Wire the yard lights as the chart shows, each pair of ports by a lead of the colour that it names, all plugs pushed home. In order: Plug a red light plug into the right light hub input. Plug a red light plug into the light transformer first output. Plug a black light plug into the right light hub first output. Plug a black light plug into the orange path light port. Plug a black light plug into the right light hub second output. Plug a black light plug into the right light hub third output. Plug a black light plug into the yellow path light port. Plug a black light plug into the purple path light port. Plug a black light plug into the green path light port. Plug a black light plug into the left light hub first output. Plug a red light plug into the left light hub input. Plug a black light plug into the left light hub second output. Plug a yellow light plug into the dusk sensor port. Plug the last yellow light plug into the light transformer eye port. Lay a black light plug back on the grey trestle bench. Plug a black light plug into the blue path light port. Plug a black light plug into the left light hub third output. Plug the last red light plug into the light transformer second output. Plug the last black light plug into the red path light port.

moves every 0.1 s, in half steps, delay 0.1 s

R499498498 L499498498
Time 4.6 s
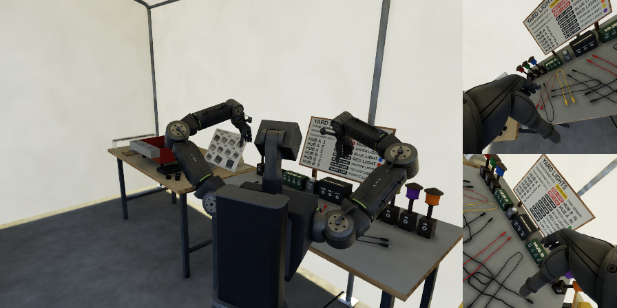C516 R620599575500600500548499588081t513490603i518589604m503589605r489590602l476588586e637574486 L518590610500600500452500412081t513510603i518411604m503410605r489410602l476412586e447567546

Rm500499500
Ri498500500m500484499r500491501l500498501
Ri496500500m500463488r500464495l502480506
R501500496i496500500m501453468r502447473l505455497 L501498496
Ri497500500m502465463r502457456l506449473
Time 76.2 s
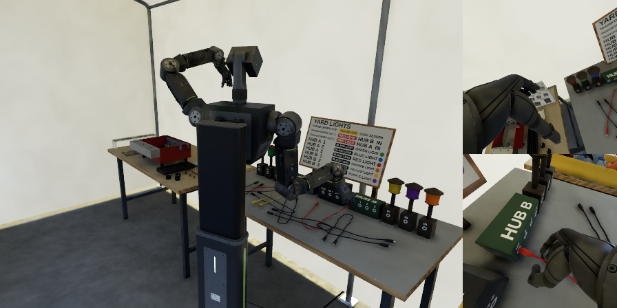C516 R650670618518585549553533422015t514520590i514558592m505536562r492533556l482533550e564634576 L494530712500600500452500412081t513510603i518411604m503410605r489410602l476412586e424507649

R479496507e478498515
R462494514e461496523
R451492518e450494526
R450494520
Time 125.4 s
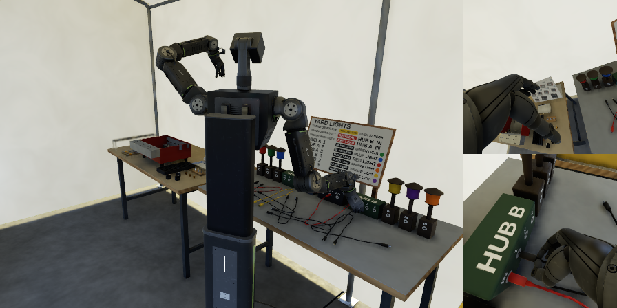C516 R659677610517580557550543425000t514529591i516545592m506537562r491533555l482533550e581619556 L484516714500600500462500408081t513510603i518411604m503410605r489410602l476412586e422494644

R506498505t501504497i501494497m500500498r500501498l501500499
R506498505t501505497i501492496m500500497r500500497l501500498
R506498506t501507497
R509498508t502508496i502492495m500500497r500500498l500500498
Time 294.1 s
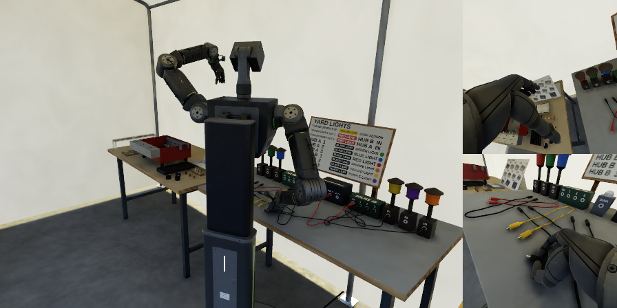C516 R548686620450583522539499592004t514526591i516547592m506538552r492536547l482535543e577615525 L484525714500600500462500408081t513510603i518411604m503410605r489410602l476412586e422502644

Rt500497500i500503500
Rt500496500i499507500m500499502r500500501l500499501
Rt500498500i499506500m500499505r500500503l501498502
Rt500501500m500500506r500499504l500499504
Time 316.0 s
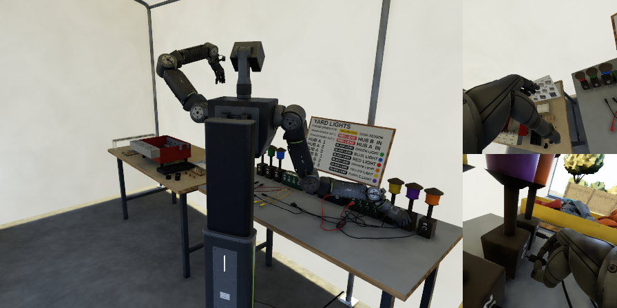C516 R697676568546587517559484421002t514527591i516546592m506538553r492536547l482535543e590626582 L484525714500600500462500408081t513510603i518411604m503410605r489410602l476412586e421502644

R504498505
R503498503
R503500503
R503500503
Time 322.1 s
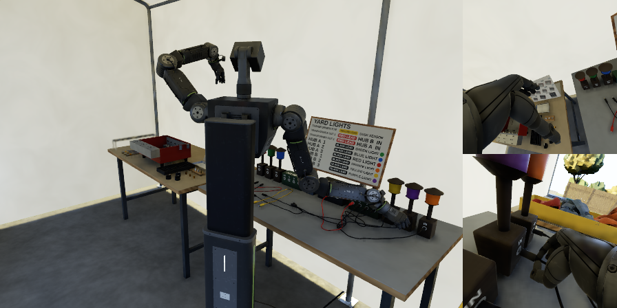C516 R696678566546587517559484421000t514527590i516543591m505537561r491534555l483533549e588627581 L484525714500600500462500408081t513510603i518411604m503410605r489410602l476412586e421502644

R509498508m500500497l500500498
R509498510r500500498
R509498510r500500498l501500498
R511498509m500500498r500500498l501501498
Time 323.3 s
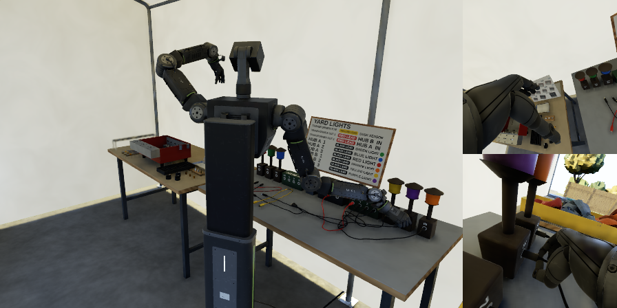C516 R698677567546587517559485421000t512529589i516543592m505537553r492534548l482534544e591625582 L484525713500600500462500408081t513510603i518411604m503410605r489410602l476412586e422502644

R501500502
hold
hold
hold
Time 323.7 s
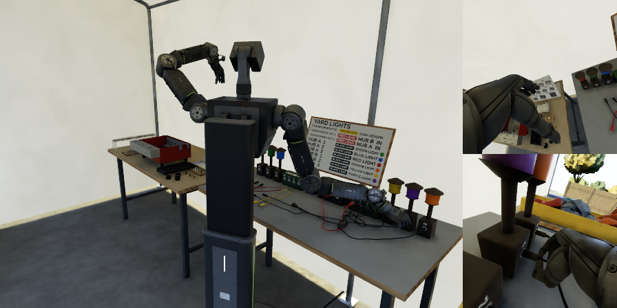C516 R697678567546587517559485421000t513529589i516543592m505537553r492534548l482534544e591626582 L484525714500600500462500408081t513510603i518411604m503410605r489410602l476412586e422502644

hold
hold
hold
hold
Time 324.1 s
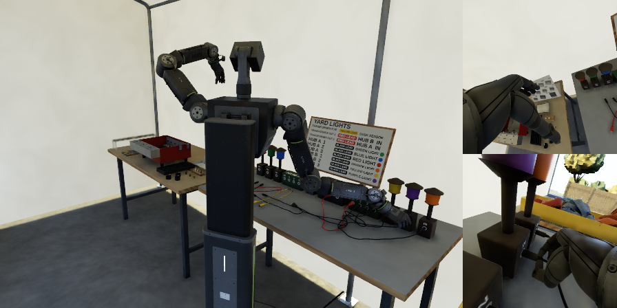C516 R697678567546587517559485421000t513529589i516543592m505537553r492534548l482534544e591626582 L484525714500600500462500408081t513510603i518411604m503410605r489410602l476412586e422502644

hold
R500496500
R495496497
R494496495
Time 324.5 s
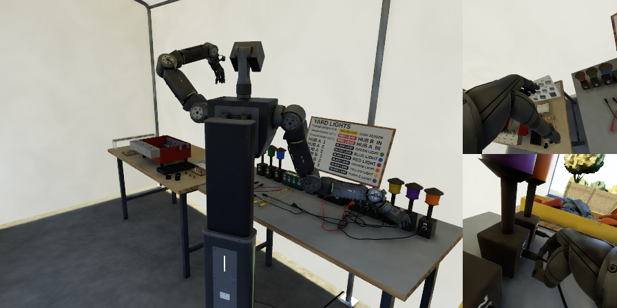C516 R697677567546587517559485421000t513529589i516543592m505537553r492534548l482534544e590626582 L484525714500600500462500408081t513510603i518411604m503410605r489410602l476412586e422502644

R494498494
R494498495t502507498i502491494m500501499r500501499l500501499
Rt501504499i501494496
hold
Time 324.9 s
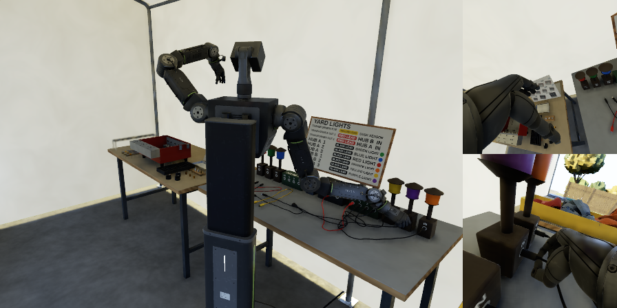C516 R697677567546587517559485421000t514529589i516542592m505538553r492535548l482534543e590626581 L485525714500600500462500407081t513510603i518411604m503410605r489410602l476412586e421502644

Rt501505499i502493496r499501500
Rt501506498i502492495
Rt501508497i502491494
Rt501509496i502491493
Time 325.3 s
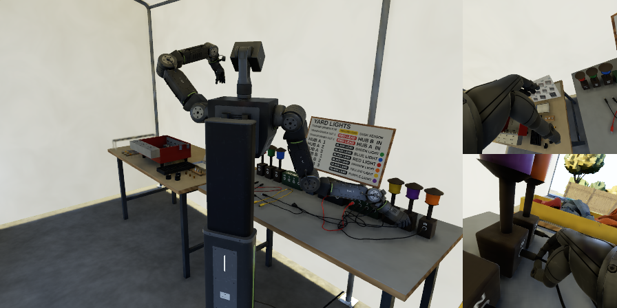C516 R697677567545587517559485421000t515529590i516542592m505538552r491536547l482535543e589626581 L485525714500600500462500408081t513510603i518411604m503410605r489410602l476412586e421502644

R497498497t501510496i502490493
hold
hold
hold
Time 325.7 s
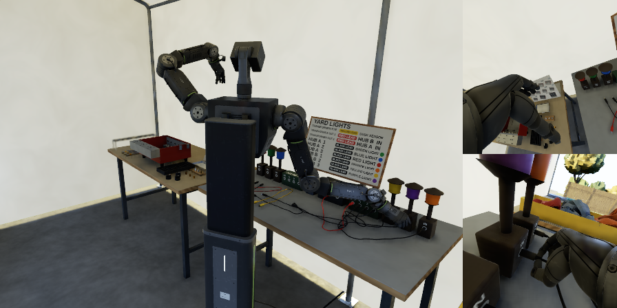C516 R697677567545587517559485421000t515529590i516542592m505538552r491536547l482535543e589626581 L485525714500600500462500408081t513510603i518411604m503410605r489410602l476412586e421502644

hold
hold
hold
hold
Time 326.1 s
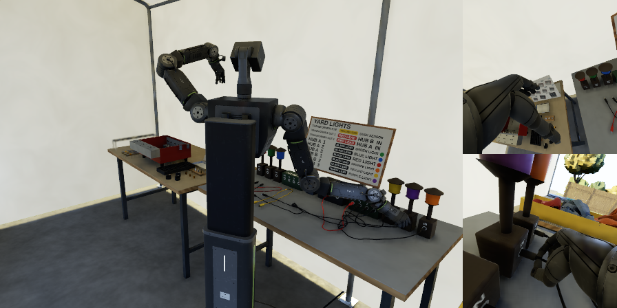C516 R697677567545587517559485421000t515529590i516542592m505538552r491536547l482535543e589626581 L485525714500600500462500408081t513510603i518411604m503410605r489410602l476412586e421502644

hold
hold
hold
hold
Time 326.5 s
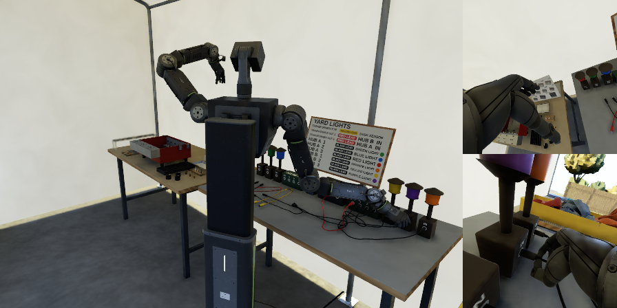C516 R697677567545587517559485421000t515529590i516542592m505538552r491536547l482535543e589626581 L485525714500600500462500408081t513510603i518411604m503410605r489410602l476412586e421502644

hold
hold
hold
hold
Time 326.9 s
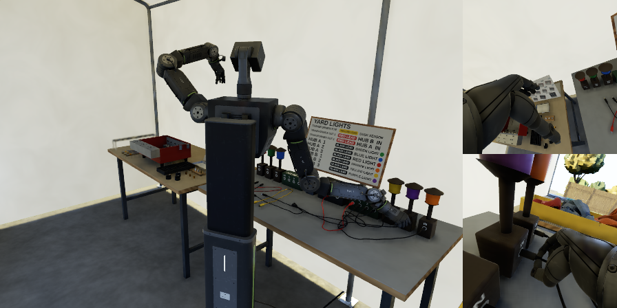C516 R697677567545587517559485421000t515529590i516542592m505538552r491536547l482535543e589626581 L485525714500600500462500408081t513510603i518411604m503410605r489410602l476412586e421502644

hold
hold
hold
hold
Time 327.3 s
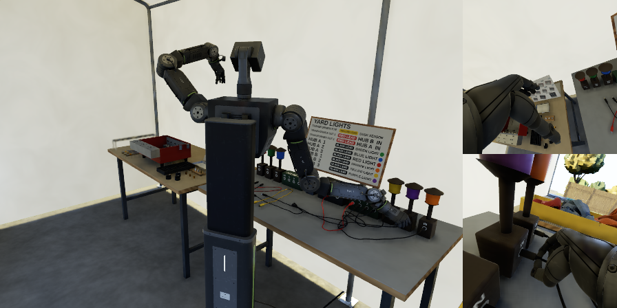C516 R697677567545587517559485421000t515529590i516542592m505538552r491536547l482535543e589626581 L485525714500600500462500408081t513510603i518411604m503410605r489410602l476412586e421502644

hold
hold
hold
hold
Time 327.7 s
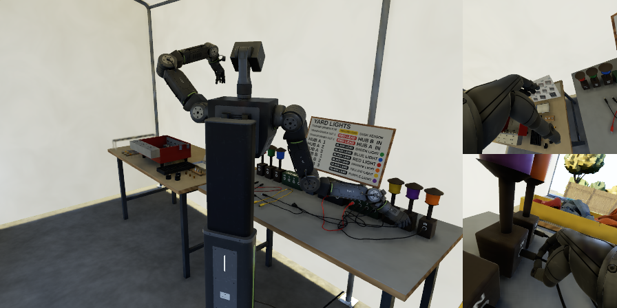C516 R697677566545587517559485421000t515529590i516542592m505538552r491536547l482535543e589626581 L485525714500600500462500408081t513510603i518411604m503410605r489410602l476412586e421502644

hold
hold
hold
hold
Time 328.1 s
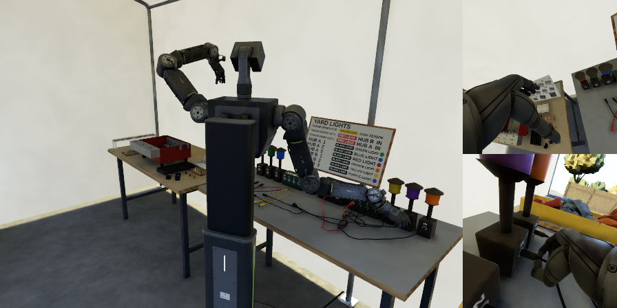C516 R697677566545587517559485421000t515529590i516542592m505538552r491536547l482535543e589626581 L485525714500600500462500408081t513510603i518411604m503410605r489410602l476412586e421502644

hold
Rt501508497i502492494m500500501l500500501
Rt500501499i500502497m500499504r500500502
Rt500494501i499513499m500498508r501497504l501499504
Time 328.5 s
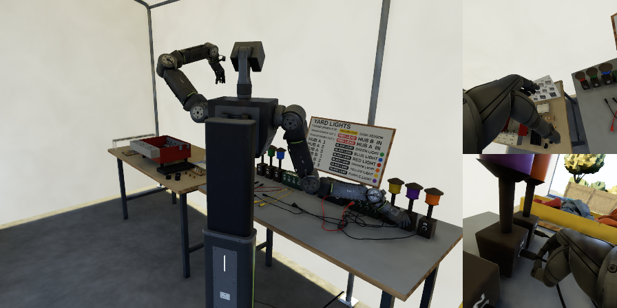C516 R697677567545587517559485421000t515529590i516542592m505538553r491536548l482535543e589626581 L485525714500600500462500408081t513510603i518411604m503410605r489410602l476412586e421502644

Rt499491501i498516500m500499505r500499504l501498506
Rt499490501i498514501
Rt500495500i499506500m500500504r500500502
Rr500500502
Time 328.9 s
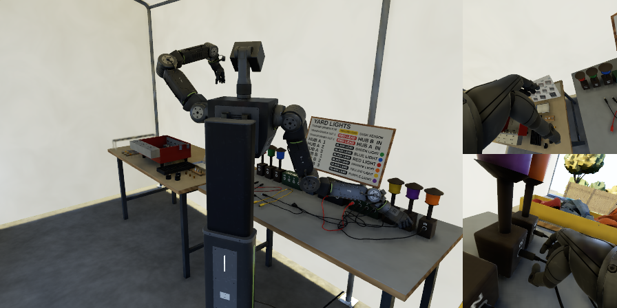C516 R696677566546587517559485421015t514520591i514559592m505536559r491534552l482533549e589626581 L484525714500600500462500408081t513510603i518411604m503410605r489410602l476412586e421502644

Rm500500503l500500501
R497492499r500500502
R496480495
R491466492
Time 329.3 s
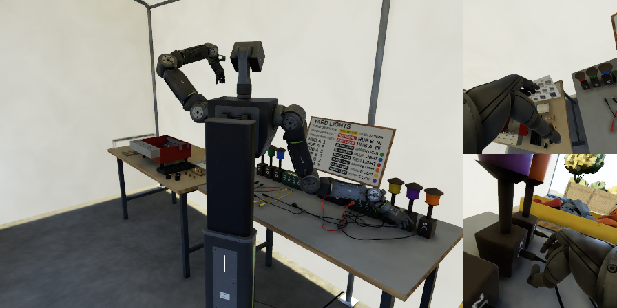C516 R696677566545587517559485421015t515520591i514559591m505536563r491534554l482533550e589626581 L485525714500600500462500408081t513510603i518411604m503410605r489410602l476412586e421502644

R485456486r500500501
R485460486
R488476489
hold
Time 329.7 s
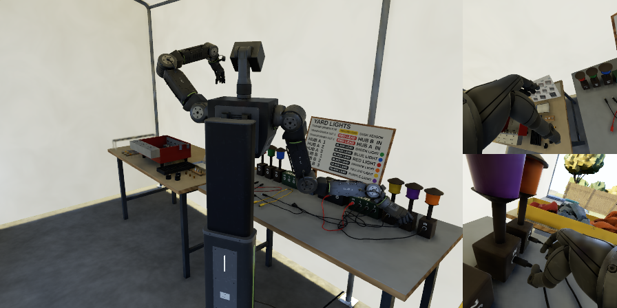C516 R694670564545587517559485421015t515520591i514559591m505536563r492534555l482533550e585628580 L484525714500600500462500408081t513510603i518411604m503410605r489410602l476412586e421502644

R499496498
hold
hold
hold
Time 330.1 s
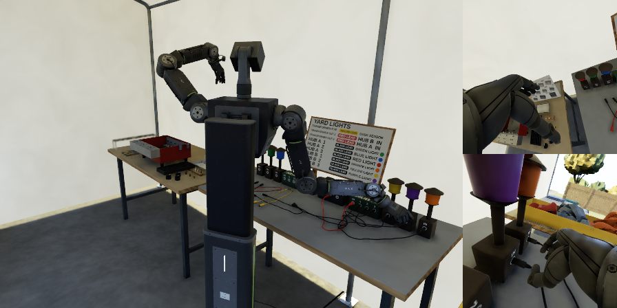C516 R694669564545587517559485421015t515520591i514559591m505536563r492534555l482533550e585628580 L485525714500600500462500408081t513510603i518411604m503410605r489410602l476412586e421502644

hold
R499500496
R498500494
hold
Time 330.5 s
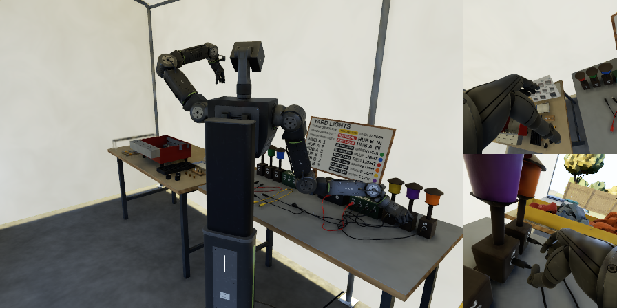C516 R694669564546587517559485421015t515520591i514559591m505536563r492534555l482533550e585628580 L484525714500600500462500408081t513510603i518411604m503410605r489410602l476412586e421502644

hold
R499498498
hold
hold
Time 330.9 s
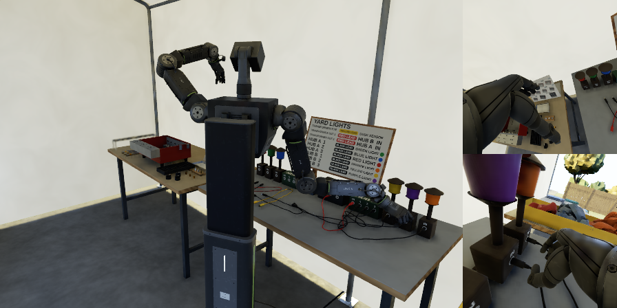C516 R694669564546587517559485421015t515520591i514559591m505536563r492534555l482533550e585628580 L484525714500600500462500408081t513510603i518411604m503410605r489410602l476412586e421502644

hold
hold
hold
hold
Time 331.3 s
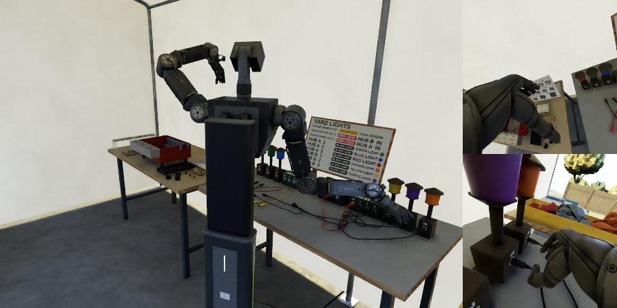C516 R694669564546587517559485421015t515520591i514559591m505536563r492534555l482533550e585628580 L484525714500600500462500408081t513510603i518411604m503410605r489410602l476412586e421502644

hold
hold
hold
hold
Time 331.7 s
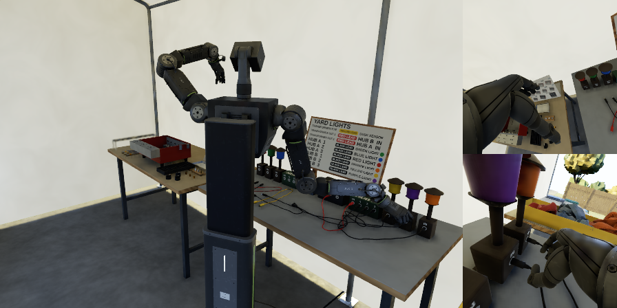C516 R694669564546587517559485421015t515520591i514559591m505536563r492534555l482533550e585628580 L484525714500600500462500408081t513510603i518411604m503410605r489410602l476412586e421502644

hold
hold
hold
hold
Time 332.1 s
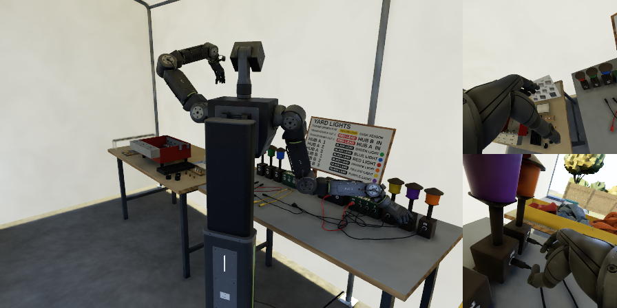C516 R694669564546587517559485421015t515520591i514559591m505536563r492534555l482533550e585628580 L484525714500600500462500408081t513510603i518411604m503410605r489410602l476412586e421502644

hold
hold
hold
hold
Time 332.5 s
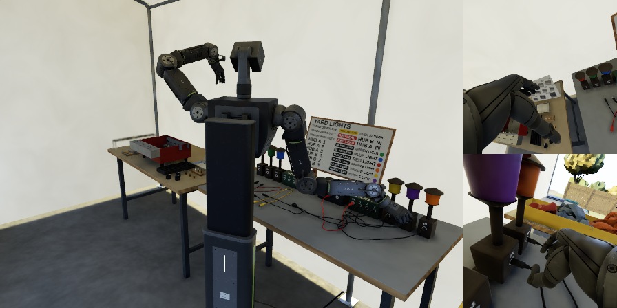C516 R694669564546587517559485421015t515520591i514559591m505536563r492534555l482533550e585628580 L484525714500600500462500408081t513510603i518411604m503410605r489410602l476412586e421502644

hold
hold
hold
hold
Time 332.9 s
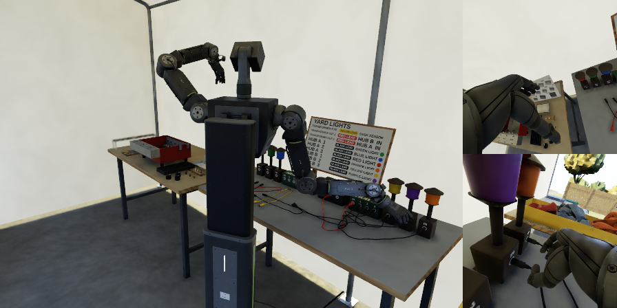C516 R694669564546587517559485421015t515520591i514559591m505536563r492534555l482533550e585628580 L484525714500600500462500408081t513510603i518411604m503410605r489410602l476412586e421502644

hold
R494498495502496499500
R487496493502490499500
R476492491504484501500
R467490489505478503500
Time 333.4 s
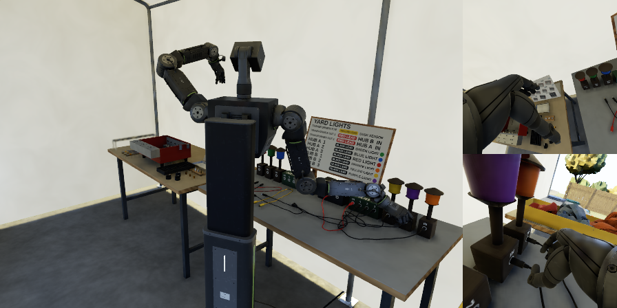C516 R693669564545587519561485422015t515520591i514559591m505536563r492534555l482533550e584628578 L485525714500600500462500408081t513510603i518411604m503410605r489410602l476412586e421502644

R459490484508472504500
R455488478509468503500
R454486479509464503500
R454486481510462505500
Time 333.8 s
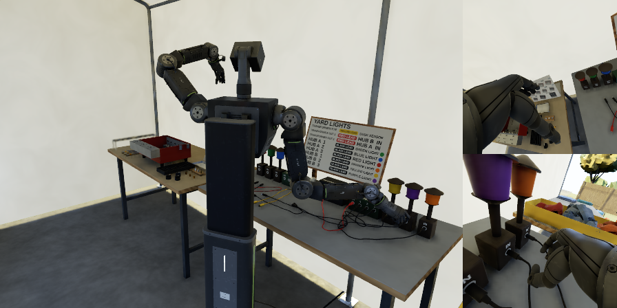C516 R687667562540587528572489431015t515520591i514559591m505536563r492534555l482533550e577630568 L484525714500600500462500408081t513510603i518411604m503410605r489410602l476412586e421502644

R457490484511462507500
R460492485509462508500
R460494487509462508500
R458494488509462508500
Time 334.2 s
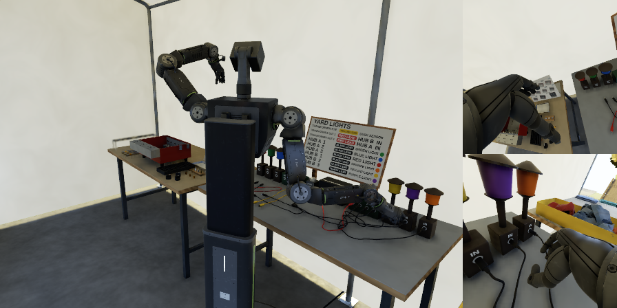C516 R678665559528587541587495451015t515520591i514559591m505536563r492534555l482533550e570627546 L484525714500600500462500408081t513510603i518411604m503410605r489410602l476412586e422502644

R457496489509462508500
R457498489509462508500
R457498489507462508500
R457498489507462510500
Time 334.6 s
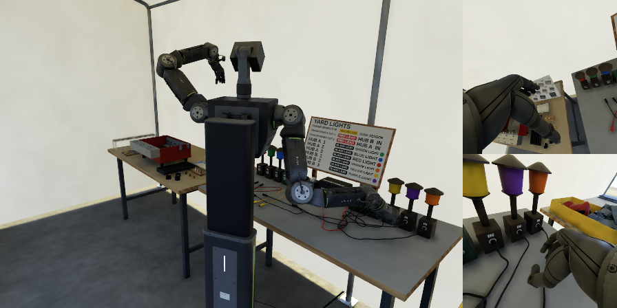C516 R671665558516586549595501469015t515520591i514559591m505536563r492534555l482533550e568623535 L484525714500600500462500408081t513510603i518411604m503410605r489410602l476412586e422502644

R458498488506462511500
R459498490506462511500
R460498492506462511500
R460498494504462511500
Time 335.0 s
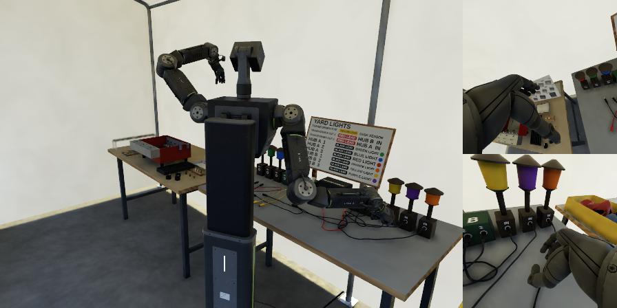C516 R663665556499585553599507491015t515520591i514559591m505536563r492534555l482533550e568616524 L484525714500600500462500408081t513510603i518411604m503410605r489410602l476412586e422502644

R462498493504464511500
R465498494502464512500
R465498494502464512500
R463498495501462510500
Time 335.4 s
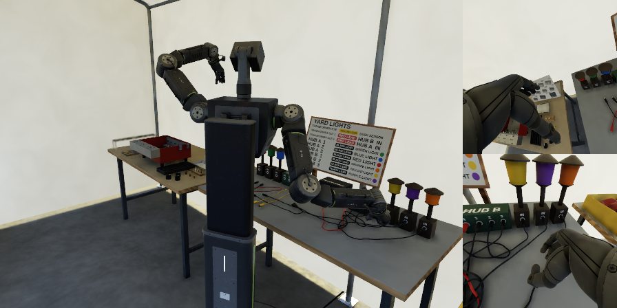C516 R656664555482583553598514513015t515520591i514559591m505536563r492534555l482533550e569611519 L484525714500600500462500408081t513510603i518411604m503410605r489410602l476412586e422502644

R461498497501462510500
R464498499499464511500
R469500501499468511500
R475500502499472509500
